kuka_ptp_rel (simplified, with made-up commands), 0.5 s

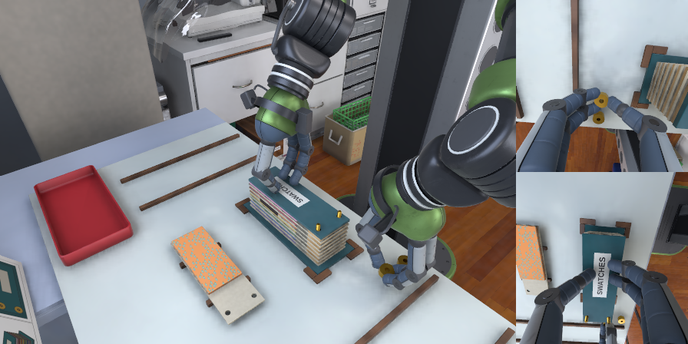R joints -46 15 58 -33 -44 -126, 462 117 94, 0 0 -100, -98 -18 0, 17, tips 0 -17 145, 12 16 146, -12 17 146. L joints 24 7 60 36 -86 57, 429 306 42, 0 0 -100, 1 -100 0, 7, tips 0 15 145, 12 -11 146, -12 -8 147. Torso joints 814. Base. Camera 749 465 446, -46 -66 -60, -81 59 -3

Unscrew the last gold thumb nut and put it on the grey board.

R: GRIP(18.5)
L: PTP_REL {A1 -0.01, A2 0.53, A3 -1.48, A4 0.08, A5 0.67, A6 -0.55}
L: GRIP(0.0)
L: SET_thumb({thumb_x 0.0, thumb_y -1.1, thumb_z 0.1})
